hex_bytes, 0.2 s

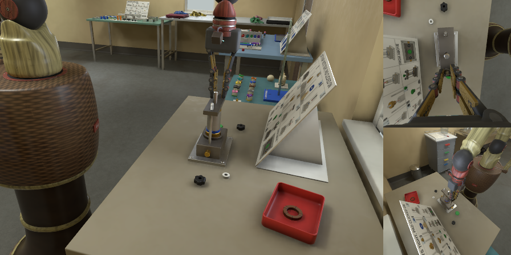R 91 284 826, 0 100 0, -97 0 26, 18. Base. Camera 1263, 1 44 90, 100 -3 0

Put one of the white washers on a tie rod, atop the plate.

800800800800800800BAB800800800
